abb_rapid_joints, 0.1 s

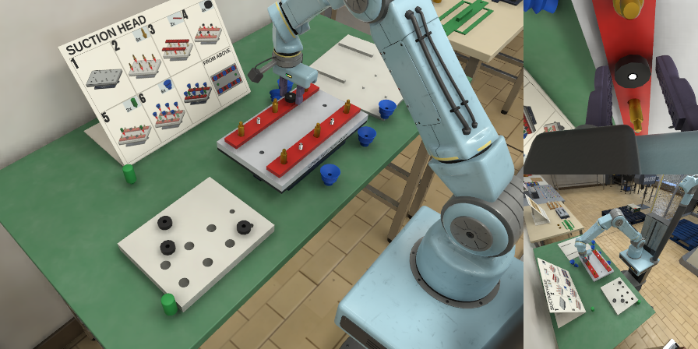R joints 1 39 -17 95 -1 57 49, 591 -117 105, 0 1 -100, -100 -2 0, 38. Torso joints 529. Base. Camera 31 583 769, 46 -50 -73, -74 -67 0
MoveAbsJ [1.4,38.8,-16.7,94.6,-1.0,57.1,49.5], vmax, fine, tool0;
g_MoveTo 37.8;
Set_torso [529.5];
Set_base [0.0,0.0,0.0];

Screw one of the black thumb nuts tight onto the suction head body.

MoveAbsJ [6.3,37.7,-7.7,95.4,-8.3,55.8,29.5], vmax, fine, tool0;
Set_base [0.0,-0.1,0.0];
